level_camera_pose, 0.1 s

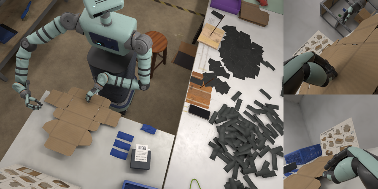R -553 1153 417, 93 28 -24, -15 -31 -94, 3, tips 13 32 104, 18 47 105, 4 48 106. L -269 1236 500, -30 86 -42, 49 52 70, 0, tips 11 -44 100, 18 -41 102, 3 -45 103. Base. Camera 1992, 9 91 41, 100 -10 0
R362788354593528476485469406003t500500500i500500500m500500500 L433809375470586458549552570000t500500500i500500500m500500500 B500500500

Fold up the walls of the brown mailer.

R362788354593528476485469406004t500499500 L433810375470586458549551571007t501515505i500493502m500496502
